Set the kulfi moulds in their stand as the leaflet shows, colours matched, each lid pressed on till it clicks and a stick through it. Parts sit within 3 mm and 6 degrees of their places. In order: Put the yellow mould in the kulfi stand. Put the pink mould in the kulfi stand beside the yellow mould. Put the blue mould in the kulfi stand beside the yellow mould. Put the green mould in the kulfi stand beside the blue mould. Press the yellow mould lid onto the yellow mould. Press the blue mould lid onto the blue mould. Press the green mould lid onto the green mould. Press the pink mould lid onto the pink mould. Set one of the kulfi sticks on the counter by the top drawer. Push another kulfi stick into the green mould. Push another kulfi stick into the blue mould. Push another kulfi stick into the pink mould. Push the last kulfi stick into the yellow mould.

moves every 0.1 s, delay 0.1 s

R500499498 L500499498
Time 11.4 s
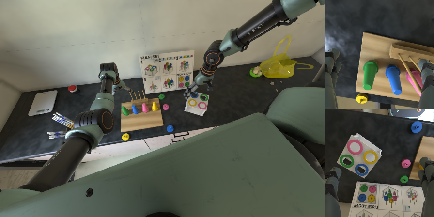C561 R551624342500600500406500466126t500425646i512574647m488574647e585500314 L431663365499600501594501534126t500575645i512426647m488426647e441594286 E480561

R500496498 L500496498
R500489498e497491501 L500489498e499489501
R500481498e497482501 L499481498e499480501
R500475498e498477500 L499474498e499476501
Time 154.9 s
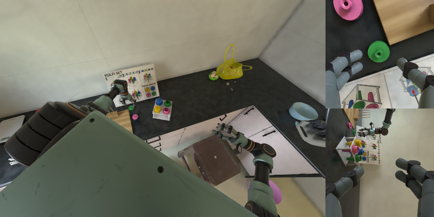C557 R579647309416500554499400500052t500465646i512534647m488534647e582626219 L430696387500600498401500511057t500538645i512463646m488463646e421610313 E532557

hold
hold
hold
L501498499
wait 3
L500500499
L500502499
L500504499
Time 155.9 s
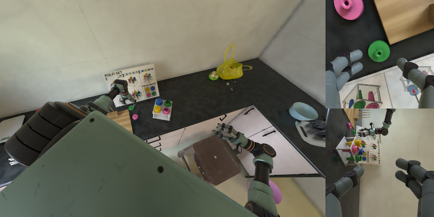C557 R579647309416500554499400500052t500465646i512534647m488534647e582626219 L430696388500600498401500511057t500538645i512463646m488463646e421610313 E532557

L500504499
L501504499
L501504498
L500504498
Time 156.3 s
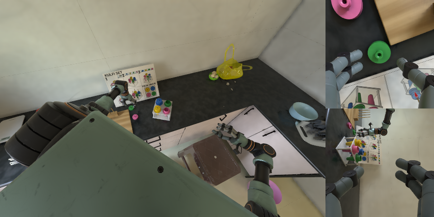C557 R579647309416500554499400500052t500465646i512534647m488534647e582626219 L431698388500600498401500511057t500538645i512463646m488463646e423611314 E532557

L500505499501501499500
L500505499
L500504499
L501504499
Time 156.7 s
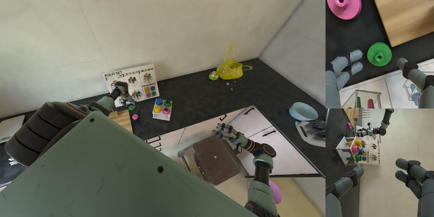C557 R579647309416500554499400500052t500465646i512534647m488534647e582626219 L431701388501600499401501512057t500538645i512463646m488463646e424611314 E532557

L500504499
L500504499
L500504498
L501504498
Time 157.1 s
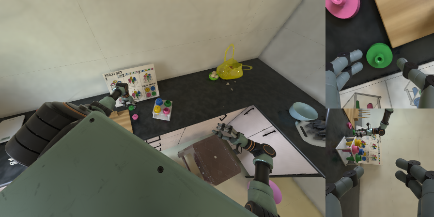C557 R579647309416500554499400500052t500465646i512534647m488534647e582626219 L431703388501600499401501512057t500538645i512463646m488463646e426611315 E532557

L500504499
L500504499
L500504499
L500503499
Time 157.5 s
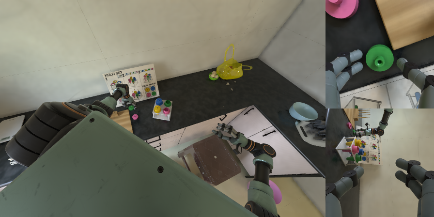C557 R579647309416500554499400500052t500465646i512534647m488534647e582626219 L431706388501600499401501512057t500538645i512463646m488463646e428612316 E532557

L500501498
L500500498
L500500499
hold
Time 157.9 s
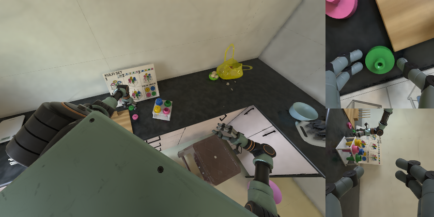C557 R579647309416500554499400500052t500465646i512534647m488534647e582626219 L431707387501600499401501512057t500538645i512463646m488463646e429612316 E532557

L500500499
hold
hold
hold
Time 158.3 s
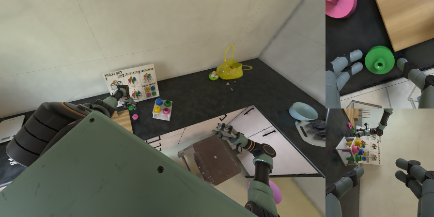C557 R579647309416500554499400500052t500465646i512534647m488534647e582626219 L431707388501600499401501512057t500538645i512464646m488463646e430611317 E532557

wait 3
Li500499501
Lt500499500i500501500m500501500
L500499498t500495500i500505500m500505500
hold
L499499498t500495500i500505500m500505500
Lt500496500i500505500m500505500
Lt500495500i500505500m500505500
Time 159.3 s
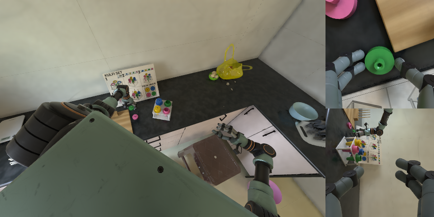C557 R579647309416500554499400500052t500465646i512534647m488534647e582626219 L430707388501600499401501512047t500532645i512467646m488468646e429612317 E532557

Li500505500m500505500
Lt500501500i500505500m500499500
L500499499t500498500i500501500m500501500
Lt500491498i500505499m500506499
Lt500483496i500510498m500512498
Lt500482495i500513497m500514497
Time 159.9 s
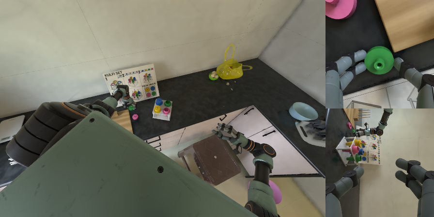C557 R579647309416500554499400500052t500465646i512534647m488534647e582626219 L430707388501600499401501512043t500530645i512470647m488470647e429612317 E532557

Li500514497
Lt500483494i500515496m500515496
L500499499t500483495
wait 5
L500500498
hold
hold
L500496499
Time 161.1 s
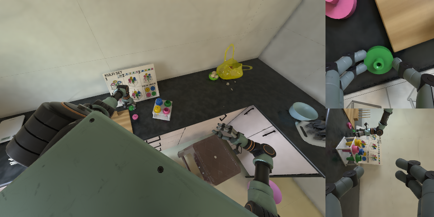C557 R579647309416500554499400500052t500465646i512534647m488534647e582626219 L430707388501600499401501512040t500528645i512471646m488472646e429612317 E532557

L500492498
L500486499
L501483499500499500500
L505480498500498500500
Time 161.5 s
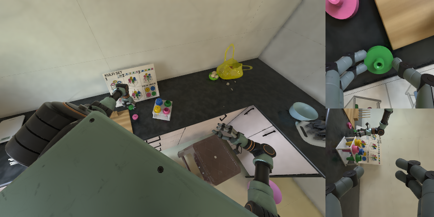C557 R579647309416500554499400500052t500465646i512534647m488534647e582626219 L431704388501600499401501512040t500528645i512471646m488472646e427612315 E532557

L509479498500497500500
L514477499500496500500
L519476498500495500500
L522475498500494500500
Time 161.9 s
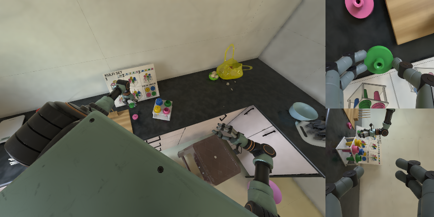C557 R579647309416500554499400500052t500465646i512534647m488534647e582626219 L437693387501600499400501505040t500528645i512471646m488472646e422612312 E532557

L523475498500493500500
L524477498500494500500
L525478498500494500500
L527479498500493500500
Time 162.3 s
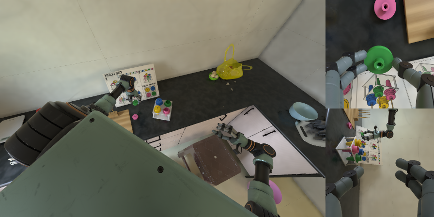C557 R579647309416500554499400500052t500465646i512534647m488534647e582626219 L446685387500600499400500497039t500528645i512471646m488472646e422612311 E532557

L527480498500493499500
L527480498500494500500
L527480498499494500500
L528483498499494500500
